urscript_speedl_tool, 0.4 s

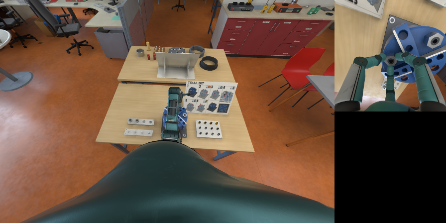R 64 718 497, 0 100 0, -30 0 -95, 26, tips 0 -20 153, 20 11 153, -19 11 152. Camera 917, 0 85 53, 100 0 0

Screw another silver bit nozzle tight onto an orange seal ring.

speedl(in_tool([-0.001, 0.001, 0.000, 0.00, 0.00, 0.00]), a=5)
rq_move(241)
set_thumb([0.000, 0.025, -0.013])
set_index([-0.034, -0.022, -0.014])
set_middle([0.032, -0.017, -0.015])
